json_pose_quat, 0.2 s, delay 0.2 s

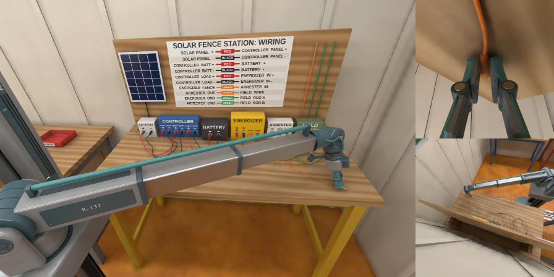R 1043 403 20, 32 -19 -93, 52 85 0, 11. Base. Camera 596 -264 673, -13 83 -54, 99 12 -5
{"arm": {"position": [1.043, 0.403, 0.020], "rotation": [0.183, 0.267, 0.945, -0.051], "gripper": 0.011}, "base": [0.000, 0.000, 0.000]}

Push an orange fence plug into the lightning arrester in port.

{"arm": {"position": [1.036, 0.413, 0.064], "rotation": [0.186, 0.186, 0.964, -0.036], "gripper": 0.000}}
